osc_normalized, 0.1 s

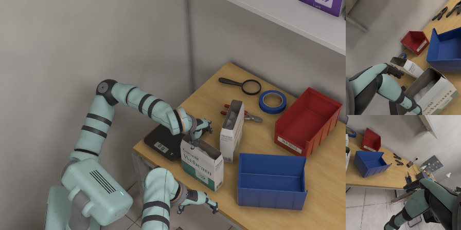R 466 40 331, 0 0 -100, 100 0 0, 81, tips 13 -10 103, 18 89 104, 3 89 105. L 507 376 230, -1 0 -100, -71 -71 1, 79, tips 13 6 105, 18 -85 106, 3 -86 105. Camera 445 -734 1674, -2 65 -76, 100 -6 -7

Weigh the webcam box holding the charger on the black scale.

[0.000, 0.000, 0.000, 0.000, 0.000, 0.000, -1.00, 0.000, 0.000, 0.000, 0.000, 0.000, 0.000, 0.000, 0.000, 0.000, 0.000, 0.000, 0.000, 0.000, 0.000, 0.000, -0.96, 0.000, 0.000, 0.000, 0.000, 0.000, 0.000, 0.000, 0.000, 0.000]
